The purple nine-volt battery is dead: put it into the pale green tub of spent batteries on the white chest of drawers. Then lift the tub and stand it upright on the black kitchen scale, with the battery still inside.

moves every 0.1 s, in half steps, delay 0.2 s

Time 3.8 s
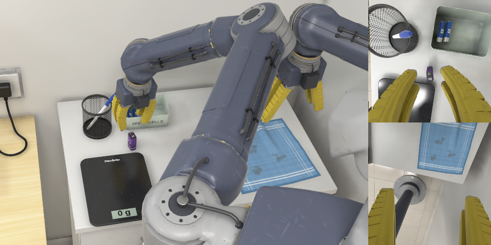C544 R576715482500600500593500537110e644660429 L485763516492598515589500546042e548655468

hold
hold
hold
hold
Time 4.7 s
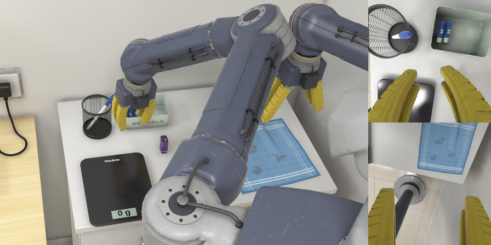C544 R576715482500600500593500537110e644661429 L485763516492598516589500546042e547654468

L516498502500504500500
L540498499500508500500e511478493
L562498498500510500500e525472487
L572498497500512500500e522466485
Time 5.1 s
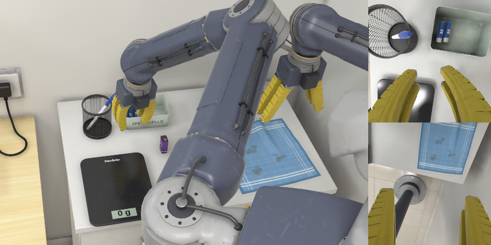C544 R575715482500600500593500537110e644661429 L487763516493598516590500544042e546648468

L566500498500512500500e520472485
L548500500500508500500e511480491
L526502501500504500500e501488496
L510500501
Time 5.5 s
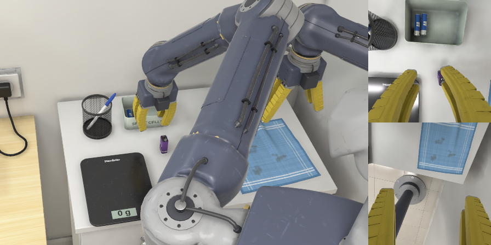C544 R576715482500600500593500537110e644660429 L502763516494598517593500536042e550643465

hold
hold
L502522502500496500500
L502546502500492500500e489530511
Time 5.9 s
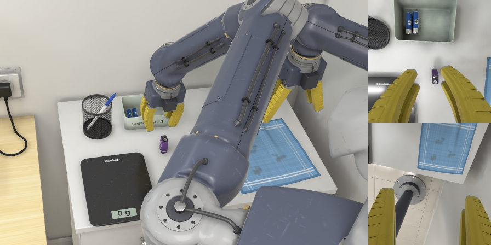C544 R576715482500600500593500537110e644660429 L503763516494598517594500535042e550642465

L502558502498494500500e474530517
L498554502500496498500e474532515
L500546500e487532510
L502536500e493526507
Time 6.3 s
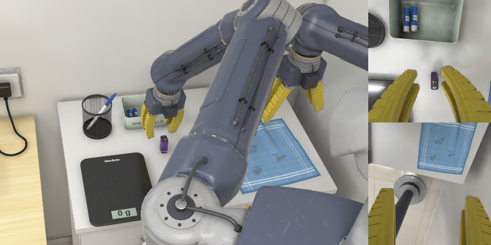C544 R575715482500600500593500537110e644661429 L503772516493598516592500539042e546649467

L502520500e496514502
Le498504500
hold
L500500500500500500471
